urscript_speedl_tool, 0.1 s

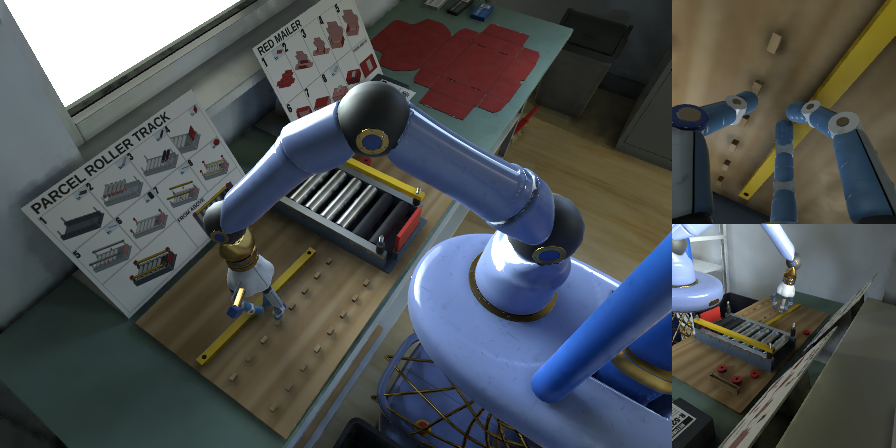R -147 864 452, 15 98 -11, -76 19 62, 23, tips 0 -36 147, 10 6 146, -10 6 147. Base. Camera 900, 0 79 61, 100 0 0

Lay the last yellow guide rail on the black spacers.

speedl(in_tool([-0.003, 0.051, -0.012, -0.38, -0.01, 0.00]), a=5)
rq_move(214)
set_thumb([0.000, 0.000, 0.000])
set_index([0.000, 0.000, 0.000])
set_middle([0.000, 0.000, 0.000])
set_base([0.000, 0.000, 0.00])
